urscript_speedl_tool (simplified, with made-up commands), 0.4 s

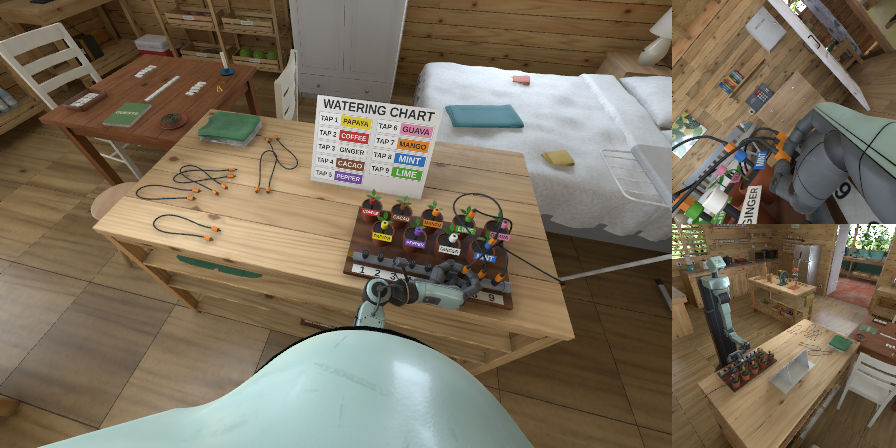R 357 662 353, 72 10 68, 69 -4 -72, 0, tips 26 45 128, 25 67 130, 9 54 76, -13 52 68. Base. Camera 1548, 0 79 61, 100 0 0

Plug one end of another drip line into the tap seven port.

speedl(in_tool([-0.005, 0.002, 0.000, 0.00, 0.00, 0.00]), a=5)
rq_move(255)
set_thumb([0.000, 0.000, 0.000])
set_index([0.000, 0.000, 0.000])
set_middle([0.000, 0.000, 0.000])
set_ring([0.000, 0.000, 0.000])
set_base([0.000, 0.000, 0.000])
